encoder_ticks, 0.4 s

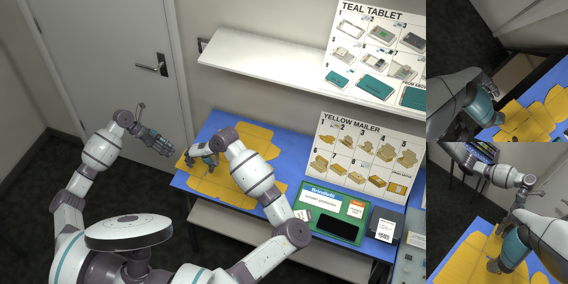R joints 101 29 -55 99 86 -80 -25, 726 31 866, 0 0 -100, 8 100 0, 70, tips 22 12 154, 30 103 155, 6 104 155. L joints 80 40 -26 84 91 -96 104, 803 217 827, -14 -97 -21, -18 -18 97, 45, tips 22 -26 154, 30 -90 155, 6 -91 154. Torso joints 281. Base. Camera -277 -493 2487, 56 25 -79, 34 -94 -6
3197,2382,1419,3176,3028,1139,1765,70,22,12,154,30,103,155,6,104,155,2961,2504,1755,3008,3078,957,3230,45,22,-26,154,30,-90,155,6,-91,154,281,0,0,2048

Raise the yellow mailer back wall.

3197,2382,1419,3176,3028,1139,1765,71,22,12,154,30,103,155,6,104,155,2979,2484,1741,2967,3095,926,3302,45,22,-25,154,30,-90,155,6,-91,154,281,0,0,2048
